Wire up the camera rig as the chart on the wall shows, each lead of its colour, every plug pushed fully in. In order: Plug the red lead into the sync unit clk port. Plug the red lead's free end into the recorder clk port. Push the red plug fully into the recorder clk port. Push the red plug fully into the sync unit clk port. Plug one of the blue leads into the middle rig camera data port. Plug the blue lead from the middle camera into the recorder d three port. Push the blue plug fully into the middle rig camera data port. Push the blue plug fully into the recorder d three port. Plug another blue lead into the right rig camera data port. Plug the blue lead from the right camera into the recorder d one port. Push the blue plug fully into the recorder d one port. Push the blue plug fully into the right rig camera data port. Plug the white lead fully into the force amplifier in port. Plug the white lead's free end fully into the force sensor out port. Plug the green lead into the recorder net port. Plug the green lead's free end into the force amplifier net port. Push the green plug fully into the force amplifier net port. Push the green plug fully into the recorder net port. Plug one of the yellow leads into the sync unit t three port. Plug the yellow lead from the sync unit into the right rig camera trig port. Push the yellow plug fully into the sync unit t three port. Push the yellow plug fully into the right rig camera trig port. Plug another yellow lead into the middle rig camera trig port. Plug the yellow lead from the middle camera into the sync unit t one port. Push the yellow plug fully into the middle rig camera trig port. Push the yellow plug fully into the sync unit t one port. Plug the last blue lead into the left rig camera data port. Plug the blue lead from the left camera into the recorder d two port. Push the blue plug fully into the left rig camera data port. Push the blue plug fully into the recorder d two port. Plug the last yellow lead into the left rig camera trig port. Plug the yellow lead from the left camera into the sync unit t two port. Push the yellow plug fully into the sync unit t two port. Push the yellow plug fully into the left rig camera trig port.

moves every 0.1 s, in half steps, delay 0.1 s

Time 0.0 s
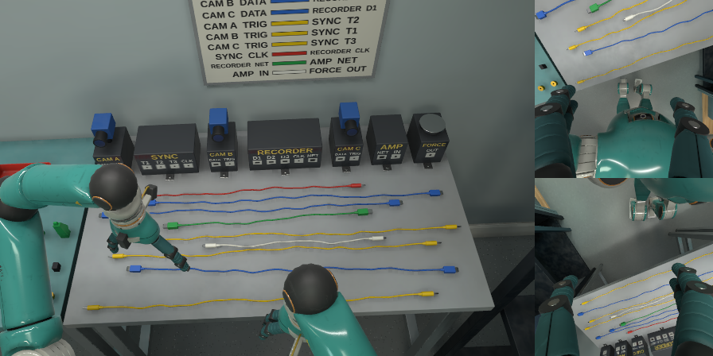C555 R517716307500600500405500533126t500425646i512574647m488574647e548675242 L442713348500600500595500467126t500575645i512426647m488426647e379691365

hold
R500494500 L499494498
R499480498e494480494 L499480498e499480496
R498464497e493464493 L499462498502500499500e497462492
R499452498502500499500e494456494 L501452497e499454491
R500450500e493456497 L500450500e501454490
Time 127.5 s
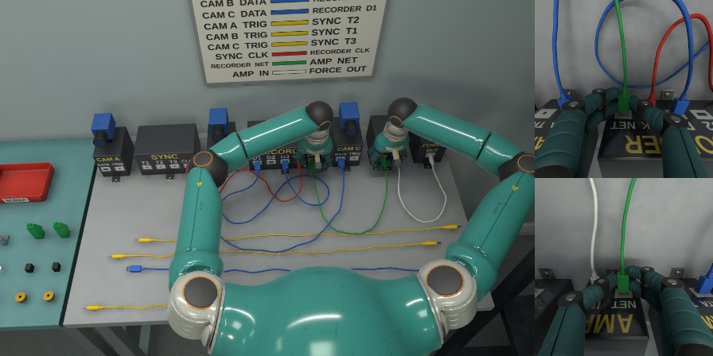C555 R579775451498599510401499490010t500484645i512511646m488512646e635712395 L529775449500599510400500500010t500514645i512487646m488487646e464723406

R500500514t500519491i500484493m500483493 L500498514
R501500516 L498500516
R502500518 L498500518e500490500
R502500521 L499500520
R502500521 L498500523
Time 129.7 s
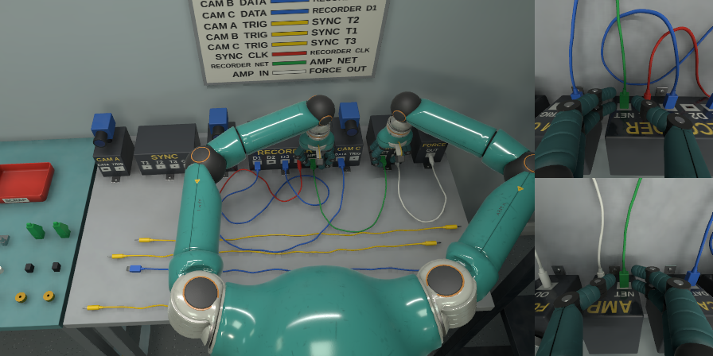C555 R579767448499600509401500490022t500480645i512519646m488519647e636709393 L529767446500600510400500499021t500520645i512481647m488482647e464719407

R504480447487500499500e510480486 L504480445487500502500t500501500e494490499
R503490457487500499500 L504490455487500502500
R502492470490500499500t500499500 L502492470491500501500
R499496484 L502498484
L499500496
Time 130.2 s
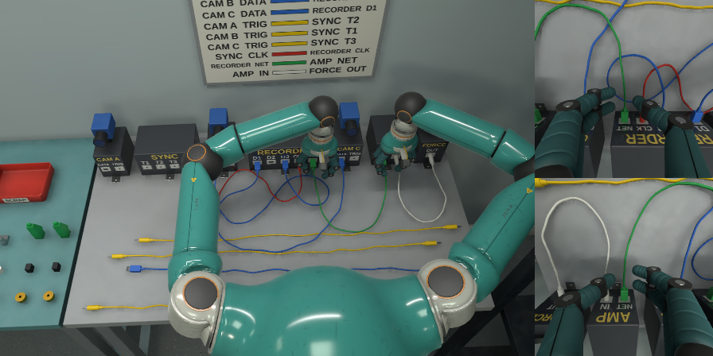C555 R580763437499600500401499490023t500479646i512520646m488520647e639705390 L531762434500600501400500499023t500521645i512481647m488481647e462717406

hold
hold
hold
B498503500
B495509500
R499500498 B490516499
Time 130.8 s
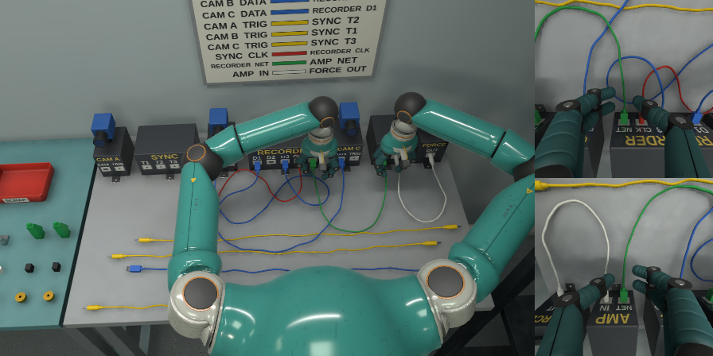C555 R580763436499600500401499490024t500479646i512520646m488520647e638705390 L530763434500600500400500499023t500521645i512481647m488481647e462717406

B486522499
B484526499
B482530499
B480533499
B478534499
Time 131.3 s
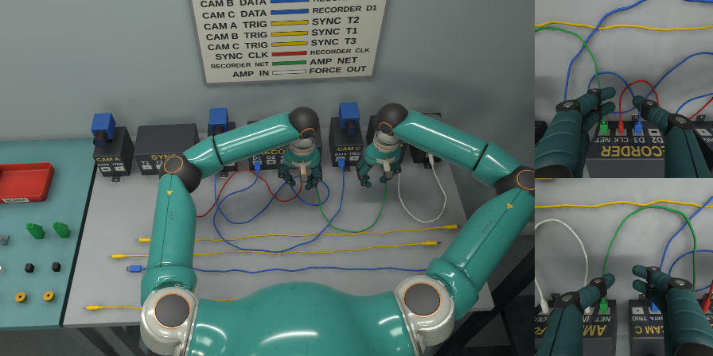C555 R567763427499600500400499490024t500479646i512520646m488520647e627705381 L517763425500600500400500500023t500521645i512481647m488481647e450717398

B478534498
B479533498
B481531499
B484527499
B486522499
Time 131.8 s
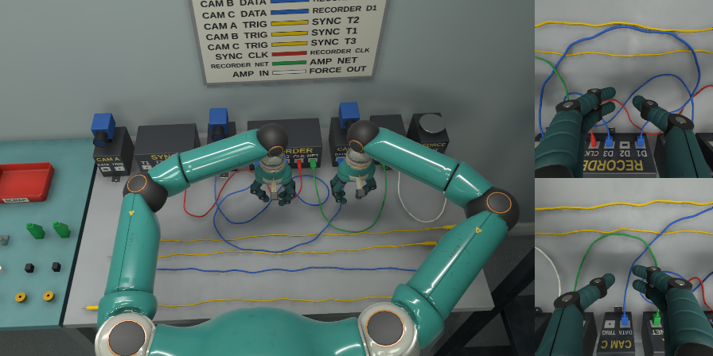C555 R550763414500600500400500491024t500479646i512520646m488520647e610705368 L500762412500600501400500500023t500521645i512481647m488481647e433717386

B489517499
B493511500
hold
hold
L504502502498500501500
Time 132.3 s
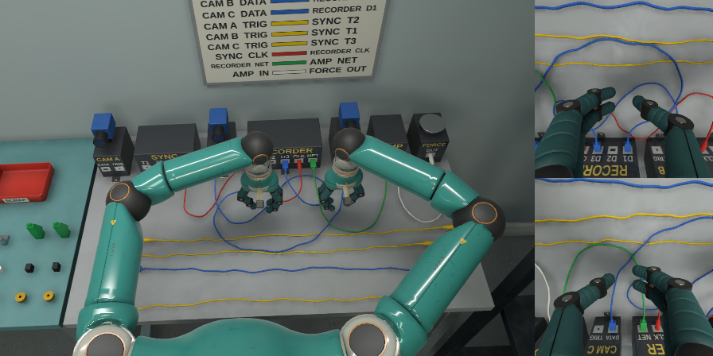C555 R544762410500600500400500491024t500479646i512520646m488520647e602705363 L494762408500600501400500500023t500521645i512481647m488481647e425717381

hold
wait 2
L500500500
hold
hold
R512500500500506500500 L487500499500494500500
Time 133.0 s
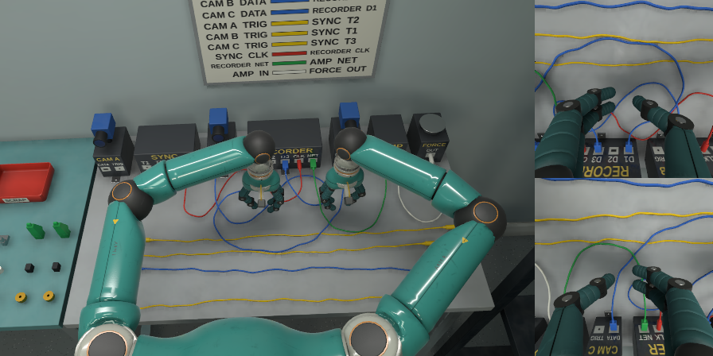C555 R544763410499600500400499491024t500479646i512520646m488520647e602705363 L494763408500600500400500500023t500521645i512481647m488481647e426717381

R523500499500514500500 L473502496500486500500
R535500499500522500500 L460500493500478500500
R544500498500528500500 L452500493500472500500
R550498496500532500500 L445500493500468500500
R553496494500534500500 L442500492500466500500
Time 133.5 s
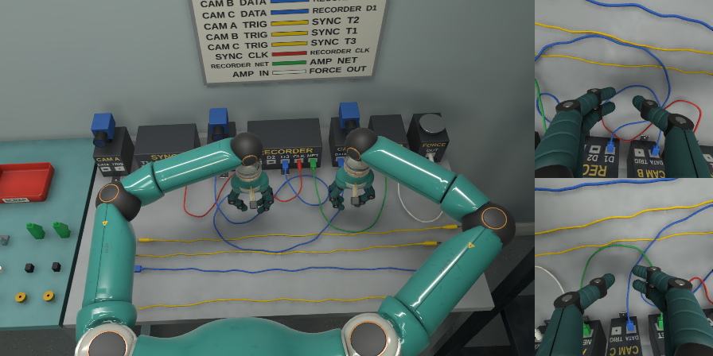C555 R551763410499600500400499506024t500479646i512520646m488520647e606705359 L486763407500600500401500485023t500521645i512481647m488481647e418718380

R555496493500534500500 L441502491500464500500
R555498493500534500500 L441502491498464501500
R556502494500534500500 L440502489497466499500
R559506495499536498500 L438502490500466500500e444496480
R557508496499536498500 L437504488500464500500e441496476
